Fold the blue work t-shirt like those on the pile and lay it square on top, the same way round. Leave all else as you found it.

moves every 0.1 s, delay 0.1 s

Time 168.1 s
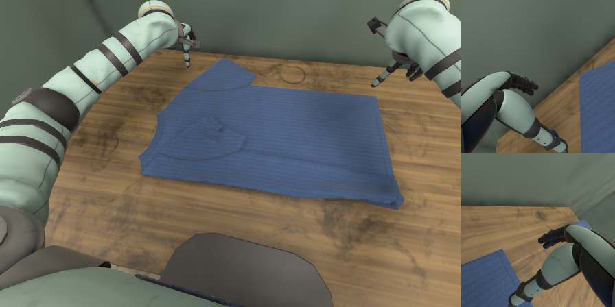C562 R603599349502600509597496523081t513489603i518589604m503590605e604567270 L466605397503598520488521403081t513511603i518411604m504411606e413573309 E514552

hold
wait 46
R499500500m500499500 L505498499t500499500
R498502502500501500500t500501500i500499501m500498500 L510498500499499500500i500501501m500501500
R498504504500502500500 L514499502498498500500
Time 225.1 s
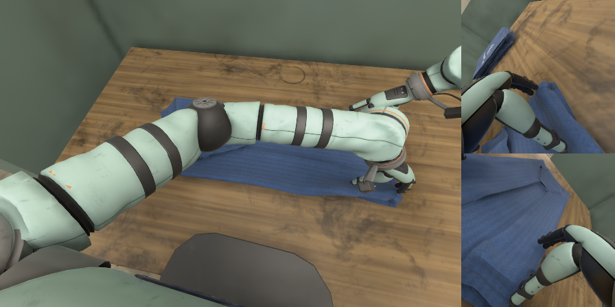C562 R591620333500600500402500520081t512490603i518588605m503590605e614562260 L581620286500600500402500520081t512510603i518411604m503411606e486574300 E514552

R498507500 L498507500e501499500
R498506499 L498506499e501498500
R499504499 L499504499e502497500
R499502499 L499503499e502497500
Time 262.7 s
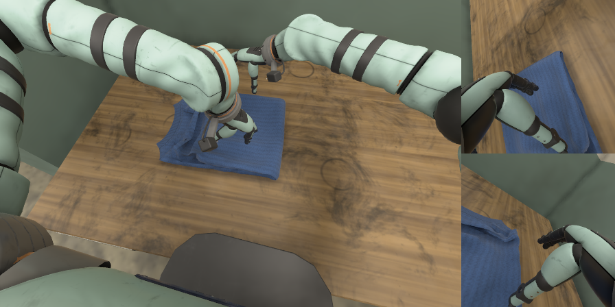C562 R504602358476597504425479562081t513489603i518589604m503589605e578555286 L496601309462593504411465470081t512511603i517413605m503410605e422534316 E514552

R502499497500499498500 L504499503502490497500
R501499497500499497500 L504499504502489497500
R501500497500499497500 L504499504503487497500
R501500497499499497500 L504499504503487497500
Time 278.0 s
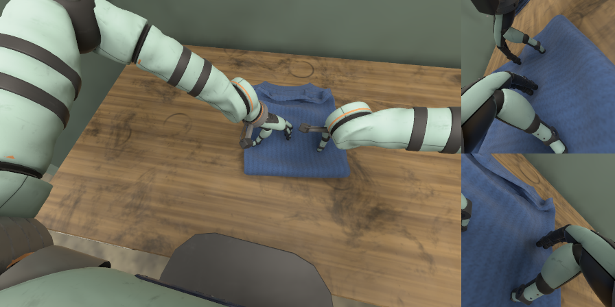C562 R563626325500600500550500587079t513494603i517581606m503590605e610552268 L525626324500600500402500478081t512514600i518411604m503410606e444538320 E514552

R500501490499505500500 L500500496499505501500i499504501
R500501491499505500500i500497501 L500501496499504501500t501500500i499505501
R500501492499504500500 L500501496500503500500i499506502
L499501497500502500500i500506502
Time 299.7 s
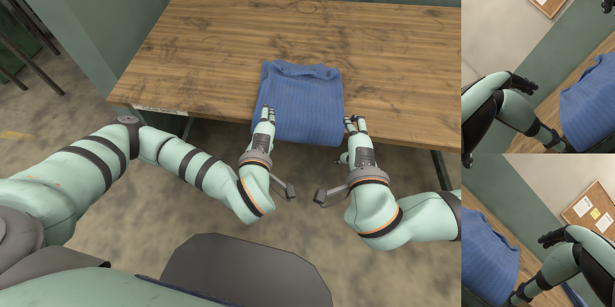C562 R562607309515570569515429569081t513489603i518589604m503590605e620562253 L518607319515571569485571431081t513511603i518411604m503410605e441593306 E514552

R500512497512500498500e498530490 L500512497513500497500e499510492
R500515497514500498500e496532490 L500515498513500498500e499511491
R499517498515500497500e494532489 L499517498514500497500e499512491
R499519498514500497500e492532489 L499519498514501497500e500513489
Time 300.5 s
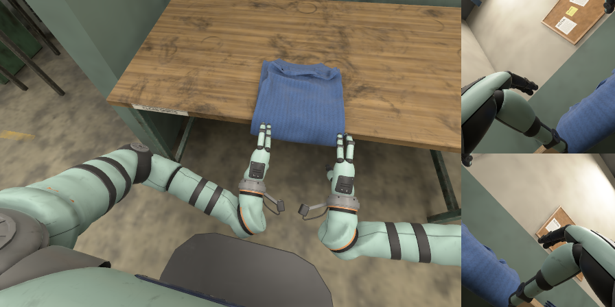C562 R563621309520538590508407537081t513489603i518589604m503590605e614587244 L518621318520537591492593464081t513511603i518411604m503410605e441603297 E514552

R500520503510500498500e487524490 L500519504510501498500e503513486
R500518504508500498500e487522491 L500517505508500498500e504512486
R500515503506500498500e489517493 L500513503506500499500e504509488
R500510501504500499500e491511495 L499509502504500499500e503506492
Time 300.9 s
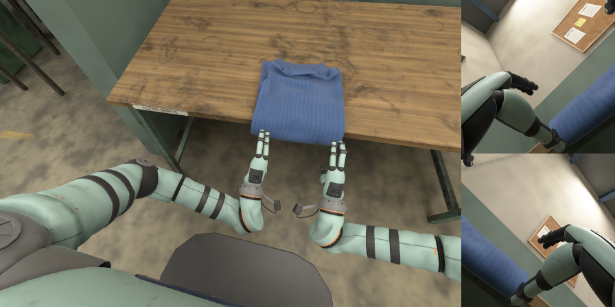C562 R563629311521524595505403523081t513489603i518589604m503590605e608598240 L519629320521523595495597477081t513511603i518411604m503410605e443609291 E514552

R500504500502500500500e495506497 L499504501e502503496
hold
R499499500
hold
hold
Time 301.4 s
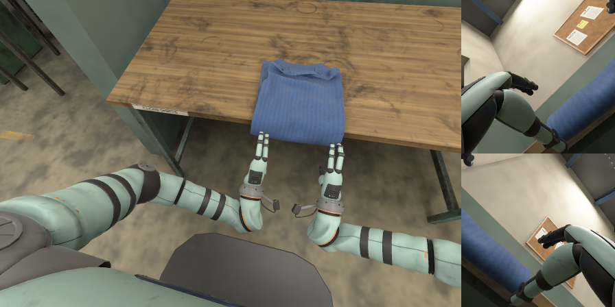C562 R563632311521521595505402520081t513489603i518589604m503590605e606601238 L519631321521521595496598479081t513511603i518411604m503410605e443611289 E514552

hold
hold
L499499500
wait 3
R501499503 L500499503
R502500507e499501500 L501500507501500500500e502501499
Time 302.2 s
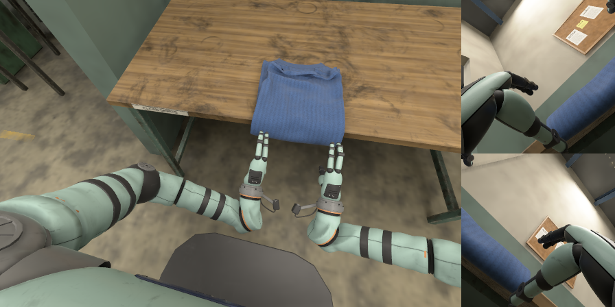C562 R563632311521521595505402521081t513489603i518589604m503590605e606601238 L519631321521521595496598479081t513511603i518411604m503410605e443611289 E514552

R503500511e498503499 L503501511e503502498
R504501514 L504502513
R505500517500500499500 L504501517
R505499520 L504500520
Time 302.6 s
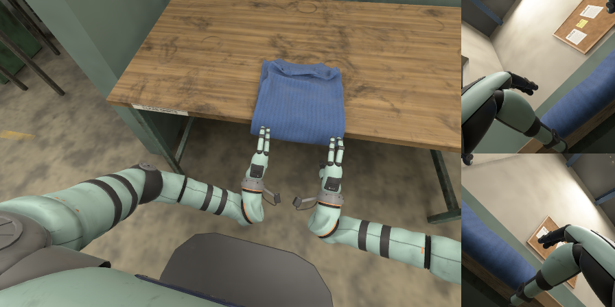C562 R565633317521521595505402520081t513489603i518589604m503590605e605602239 L521632327521520596496598480081t513511603i518411604m503410605e445611288 E514552

R505498521e495501506 L505499521
R504499520 L504499520
R504499518500500500500 L503498518
R503498516 L502498516
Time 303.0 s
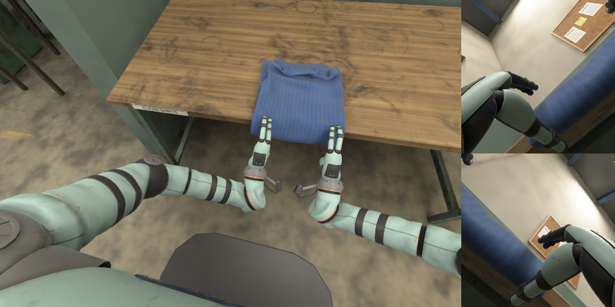C562 R568633326522520595504402520081t513489603i518589604m503590605e603602242 L523632336521520596496598481081t513511603i518411604m503410605e448609291 E514552

R501497512 L501498513
R500498508t500503501i500498501m500497501 L501498508t500498501i500502501m500503500
R500498504t500504502i500497501 L500498503t500496501i500503501m500502500
Rt500502501i500498501 Lt500498500i500502500m500503500
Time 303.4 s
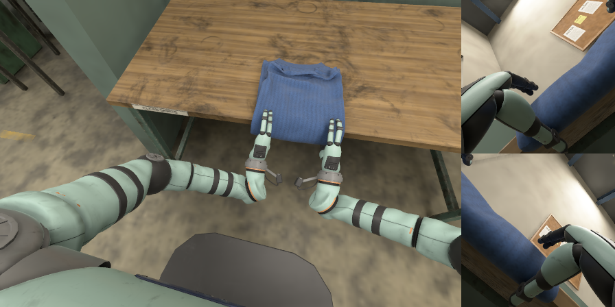C562 R569633332522521595504402520081t513491604i518588605m503588605e601601245 L524632341521520596496598480081t513509604i518412605m503412605e450607292 E514552

R499497498m500500499 L499498498t500497501i500502501
R499497497t500506502i500495502m500497500 L499498497t500492502i500504501m500503501
R499497497t500502500i500499500m500499499 L499497497t500495500i500503500m500503500
R499497498t500506500i500497500m500495500 L499497498t500495500i500505500m500505500
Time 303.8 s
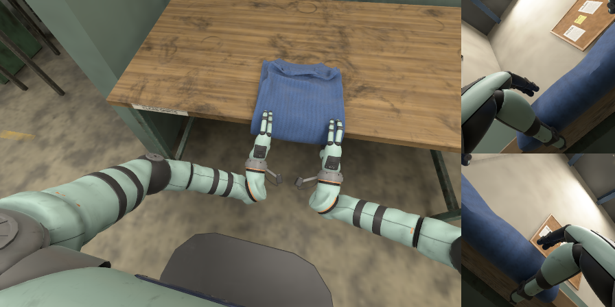C562 R569632331522521595504402520079t513494605i518584606m503586605e602601245 L524632341521520596496598480077t513504605i518416606m503414605e450607292 E514552

R499497498i500498499m500495500 L499497498
R499497498t500504500i500496500m500494501 L499497498t499497500i500504500m500505500
R499496497t500505500i500496500m500495500 L499497498t499496500i500505500m500505500
R499496497t500505500i500495500m500495500 L499496497t500495500m500505500
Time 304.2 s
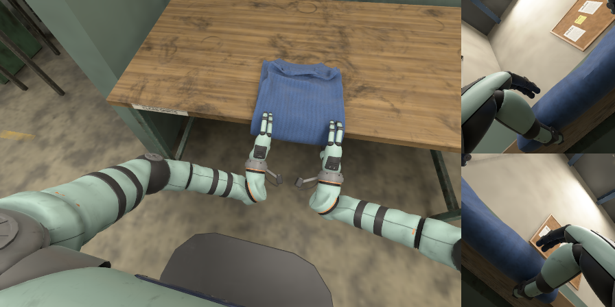C562 R569632330522521595504402520069t513499604i518581605m503581605e602601245 L524631340521520596496598480068t513500605i517421605m503419605e449607292 E514552

R499496497t500505500m500495500 L498496496t500496500i500504500m500505500
R499496497t500505500i500496500m500495500 L498496496t500496500i500505500m500505500
R499496496t500505500i500495500m500495500 L499496497t500496500m500505500
R499496496t500505500i500495500m500495500 L499497497t500496500i500505500m500505500
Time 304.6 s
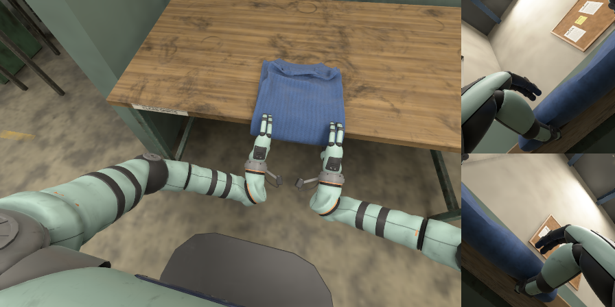C562 R569630329522521595504402520058t513505605i518576605m503575605e603600244 L523630339521520596496598480057t513496605i517426605m503425605e448607293 E514552

R498496496t499505500i500495500m500495500 L499497496t500496500i500505500m500505500e500497503
R498496497t499504500i500495500m500495500 L499496496t500496500i500505500m500505500e500497503
R499496497t500504500i500495500m500495500 L499496497t500496500i500505500m500505500
R499496496t500504500i500495500m500495500 L498497497t500496500i500505500m500505500
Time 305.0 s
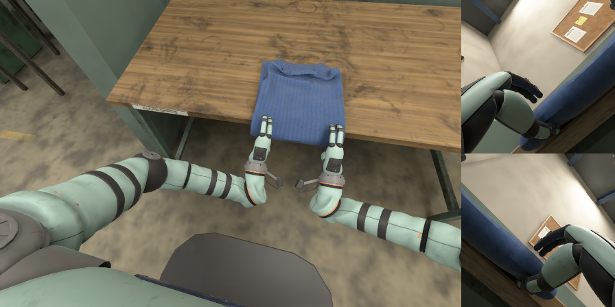C562 R568629328522521595504402520047t513510605i518570605m504569605e604600243 L523629338521520596496598480047t513491605i517432605m503431605e448606293 E514552

Rt500504500i500495500m500495500 L498497497t500496500i500505500m500505500
R499497497t500504500i500495500m500495500 L499497497t500496500i500505500m500505500
R499497497t500504500i500495500m500495500 L499497497t500496500i500505500m500505500
R499497497t500504500i500495500m500495500 Lt500494500i500505500m500505500
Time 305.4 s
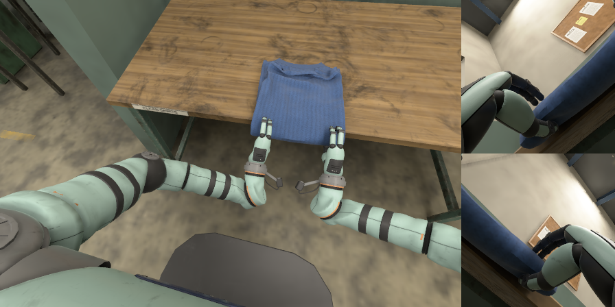C562 R568629327522521595504402520037t513514605i518564605m504563605e605600242 L523629337521520596496598480037t513487605i517438605m503437605e447607293 E514552

Rt500504500i500495500m500495500 L499498498i500505500m500505500
R499498498t500507500i500495500m500495500 L499498498t500493500i500505500m500505500
R499498498t500504500i500495500m500495500 L499498498i500505500m500505500
R499498498t500506500i500495500m500495500 L499498498t500495500i500506500m500505500
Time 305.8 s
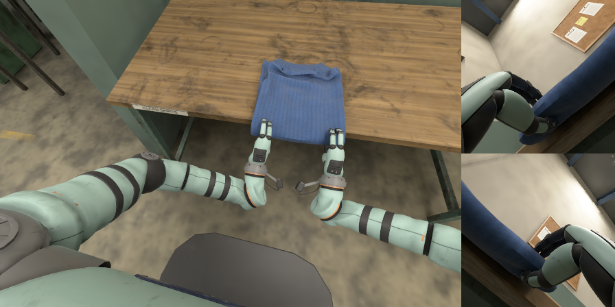C562 R568629326522521595504402520026t513519605i518558605m504557605e605600242 L523628336521520596496598480025t513481605i517444605m503443605e447607293 E514552

R499498498t500505500i500494500m500495500 Lt500495500m500505500
L499499498t500495500
Rt499505500 Lt500495500
Rt500504499i500497499m500498499 L499498499t500495499i500504499m500502500
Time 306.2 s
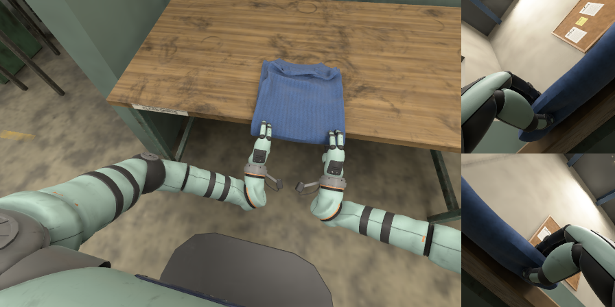C562 R568628326522521595504402520016t513523605i518552606m504552606e605600242 L523629336521520596496598480015t513476605i517449606m503448605e447607293 E514552

Rt500510497i500493498m500496498 Lt500489497i500509498m500504499
Rt501516495i499489497m500493498 Lt501484494i500513496m500506498
R499498498t501515495i499489496m500494498 Lt501485495m500506498
L499499499i499510496
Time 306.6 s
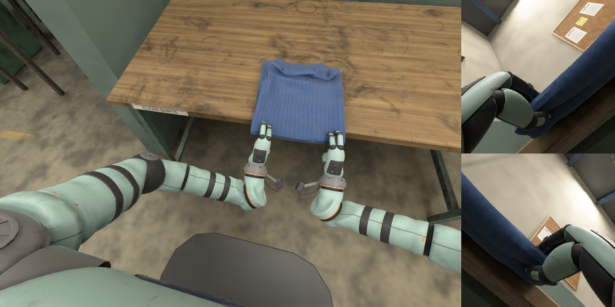C562 R568628326522521595504402520006t513529604i517548605m504549605e605600242 L523628336521520596496598480005t513470603i518453605m503451605e447607293 E514552

Rt501513495m500495498
R499499499 Lt501487495i499510496m501505498
Ri500491497 L499498499
hold
Lm500505498
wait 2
Le503496504
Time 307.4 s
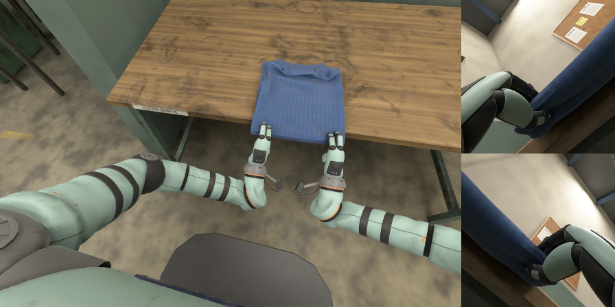C562 R567628325522521595504402520006t513530603i518548605m503548604e605600242 L523628335521520596496598480005t513470603i518453605m504452605e447607293 E514552

Le507490510
Le511486513
Li499511496e512485513
R500498499 Le510488511
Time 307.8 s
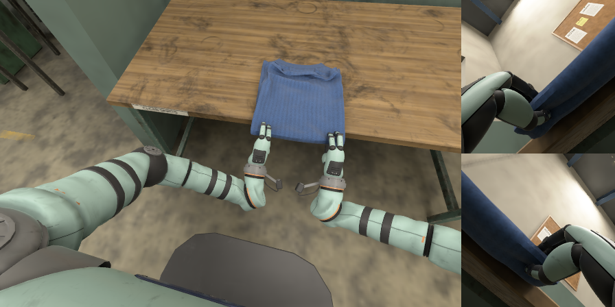C562 R568629326522521595504402520006t513530603i518548605m503548604e605600242 L523629336522520596496598480005t513470603i518453605m504452605e449603296 E514552

R500496499499500500500 L500497499498500501500
R499495500498500501500 L500495500497500501500t501486495
R499493500497499501500 L499493500497500500500m500505498
R499492500496499501500e506490505 L499492500496500500500
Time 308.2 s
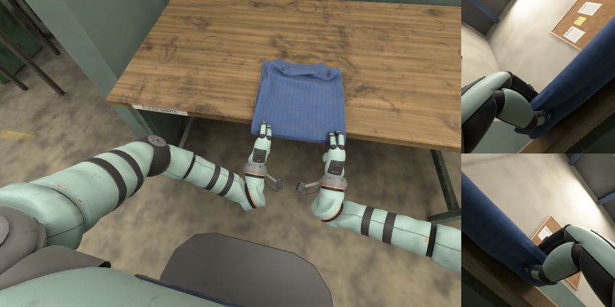C562 R568628325521522595505402522006t513530603i518547605m503548604e606599241 L523628335522523595495597478004t513470603i517454605m504452605e451599300 E514552

R500491501495500501500 L500491501496499501500
R500490501495501501500 L500490501495499501500
R500488501495500501500 L499489501494500501500
R500486501494500501500 L499487501494500501500
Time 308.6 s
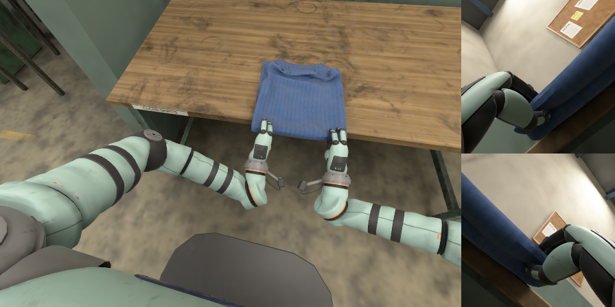C562 R568625326521529593507404529006t513529603i518547605m503548604e609595243 L523625336520529593494596471004t513470604i517454605m503453605e449597302 E514552

R499485500493500501500t501514495 L500485500493500502500
R499483500492500501500 L500483500493500502500
R500481501492500502500i499491496 L499481500492500501500e496484511
R499480500492499502500m500495498 L499480501491500501500
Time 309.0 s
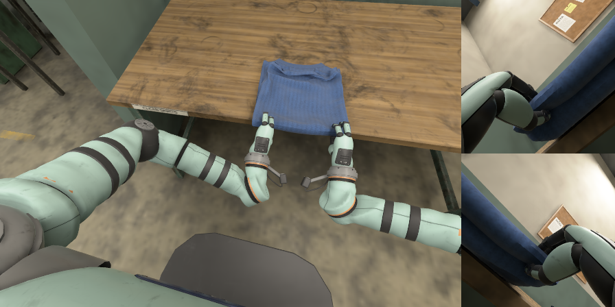C562 R568619326520540590508408539006t513529604i518547605m503548604e613590243 L523619336520540590491592461004t513470604i517454605m503453605e447592306 E514552

R499478500491499502500e510480504 L500478501491500502500
R500476500491500502500i500491497e509479505 L500477500491500502500
R500474500491500502500e509479504 L499474500491500502500
R499471500490500502500e508478503 L499471500490500502500
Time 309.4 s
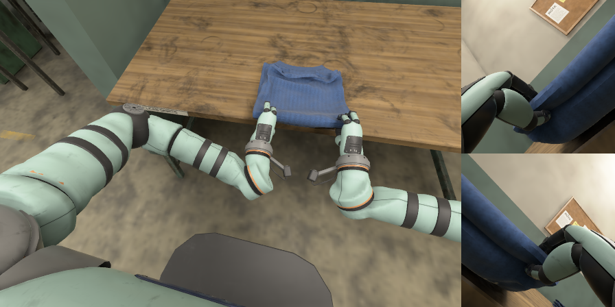C562 R568611327518552583511415551006t513529604i517547604m503547604e618581243 L523611337519553583488585449004t513470604i517454605m503453605e444585311 E514552

R498469499489501502500e507477504 L499469499490500502500
R498466498490501502500e507475504 L499466499490500502500
R499464499490500502500e507473505 L498465499490500502500
R499463499489500502500e506472505 L498463499490500502500
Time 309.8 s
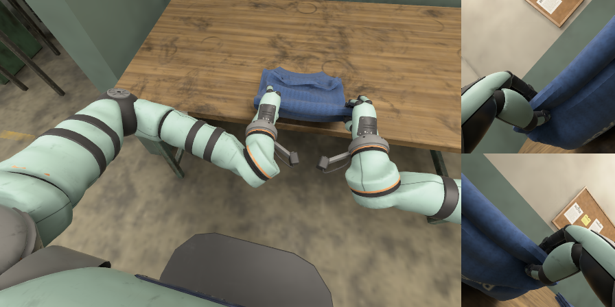C562 R568599326516565574515424563006t513529604i518547605m503547604e622571245 L523599337517566574485575436004t513470604i517454605m503453605e442578314 E514552

R498463498489500502500e504471505 L498463499489500502500
R498463498489500502500e502470506 L498463499490500502500
R498464497490500501500e500470506 L498464498491500502500
R498465497491500501500 L499465498491500502500
